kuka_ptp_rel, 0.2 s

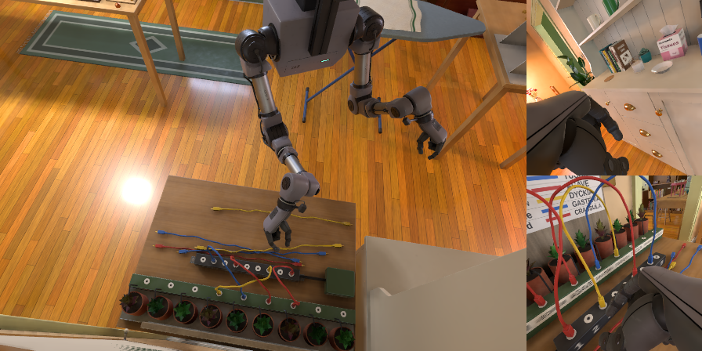R joints 25 -8 85 -40 -74 104, 644 -299 104, 65 11 -75, 4 -99 -12, 11, tips 15 28 125, 22 64 126, 5 43 74, -11 40 66, -27 38 59. L joints 12 6 128 -12 -92 28, 498 345 180, 27 0 -96, -84 -50 -23, 11, tips 15 -28 124, 22 -65 126, 5 -43 74, -11 -40 66, -27 -38 59. Torso joints 458. Base. Camera 903 -491 1158, -45 18 -87, 32 95 3

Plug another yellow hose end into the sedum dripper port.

R: PTP_REL {A1 0.05, A2 -0.40, A3 -0.21, A4 -0.31, A5 0.09, A6 0.19}
R: GRIP(11.0)
L: PTP_REL {A1 0.04, A2 0.87, A3 -0.03, A4 0.61, A5 -0.07, A6 0.42}
L: GRIP(11.2)
SET_base({forward -4.3, left -31.3, turn_left -0.44})
